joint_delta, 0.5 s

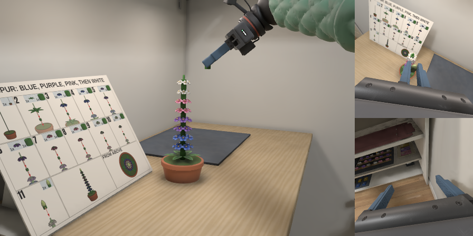R joints -35 -1 1 142 1 -50 -1, 454 -242 565, 84 0 -54, 0 -100 0, 110. L joints 103 59 -86 112 54 -87 -107, 834 372 1068, 71 29 -65, 38 -93 1, 15. Torso joints 480. Base. Camera 492 1173 1082, 46 -87 -18, -88 -47 1

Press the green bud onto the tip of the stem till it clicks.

L496497501475492512485485
